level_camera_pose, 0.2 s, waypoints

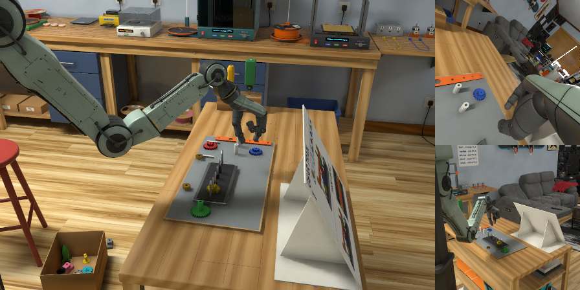R 111 625 1235, 4 100 -8, 95 -1 30, 14, tips 20 33 149, 21 80 150, 8 52 89, -13 48 79. Base. Camera 740, 1 47 88, 100 -1 0
R528656559504600492595499530014t500500500i500500500m500500500r500500500 B500500500

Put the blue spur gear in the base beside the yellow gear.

R531657566503600495596498529014m500500499
